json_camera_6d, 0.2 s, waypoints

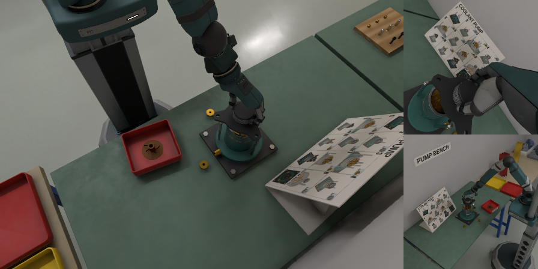R 116 -61 715, -1 45 89, 80 53 -27, 48, tips 16 14 125, 24 78 126, 6 77 125. Base. Camera 837, 0 -45 -89
{"arm": {"position": [0.116, -0.061, 0.715], "rotation": [0.597, -0.715, 0.365, 0.802, 0.535, -0.265], "gripper": 0.048, "thumb": [0.016, 0.014, 0.125], "index": [0.024, 0.078, 0.126], "middle": [0.006, 0.077, 0.125]}, "base": [0.000, 0.000, 0.000]}

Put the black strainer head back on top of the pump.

{"arm": {"position": [0.130, -0.067, 0.734], "rotation": [0.576, -0.728, 0.371, 0.817, 0.516, -0.256], "gripper": 0.034, "thumb": [0.019, 0.047, 0.116], "index": [0.022, 0.061, 0.123], "middle": [0.006, 0.062, 0.121]}, "base": [0.000, 0.000, 0.000]}
